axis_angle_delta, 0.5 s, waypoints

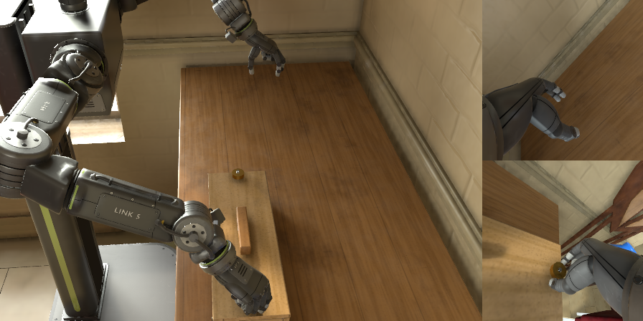R 406 -602 112, 0 0 -100, 89 -45 0, 19, tips 15 18 104, 12 61 105, 6 38 58, -8 35 52, -18 34 46. L 510 112 193, 0 0 -100, -99 12 0, 60, tips 12 -3 104, 20 -75 106, 6 -76 105, -8 -34 55, -18 -33 50. Base. Camera 349 -1167 893, 6 78 -62, 100 -7 0

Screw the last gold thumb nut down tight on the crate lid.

right position: 0.0 0.0 0.0; gripper: 0.7; thumb: -1.7 0.9 -0.1; index: 1.6 -0.8 -0.1; middle: 0.0 0.0 -0.1; ring: 0.0 0.0 0.0; little: 0.0 0.0 0.0
left position: 0.0 0.0 0.0; rotation: -0.99 0.12 0.00 0.1; gripper: 6.0; index: 0.0 0.0 0.0; middle: 0.0 0.0 0.0; ring: 0.0 0.0 0.0; little: 0.0 0.0 0.0
base: 0.0 0.0 0.0
